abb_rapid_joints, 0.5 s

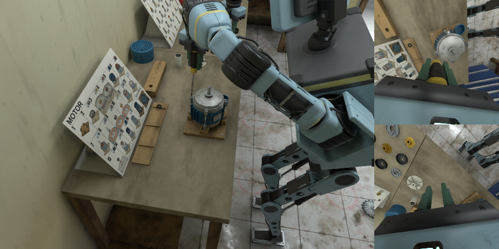R joints 147 71 -100 119 109 -103 -1, 395 -352 233, 0 0 -100, -77 64 0, 24. L joints 151 5 -109 73 128 -90 123, 500 1 285, -1 3 -100, -88 47 2, 29. Torso joints 423. Base. Camera 374 877 927, 12 -66 -74, -98 -18 1
T_ROB_R: MoveAbsJ [146.5,71.0,-99.8,118.5,108.7,-102.6,-1.4], vmax, fine, tool0;
T_ROB_R: g_MoveTo 23.8;
T_ROB_L: MoveAbsJ [150.7,5.4,-108.6,73.4,128.1,-89.8,123.2], vmax, fine, tool0;
T_ROB_L: g_MoveTo 29.0;
Set_torso [422.9];
Set_base [0.0,0.0,0.0];

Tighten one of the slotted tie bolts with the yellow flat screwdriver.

T_ROB_R: MoveAbsJ [146.4,71.0,-99.8,118.4,108.7,-102.5,-1.5], vmax, fine, tool0;
T_ROB_L: MoveAbsJ [144.9,10.5,-101.8,74.1,125.7,-93.4,86.3], vmax, fine, tool0;
T_ROB_L: g_MoveTo 0.0;
Set_base [0.0,0.2,0.0];
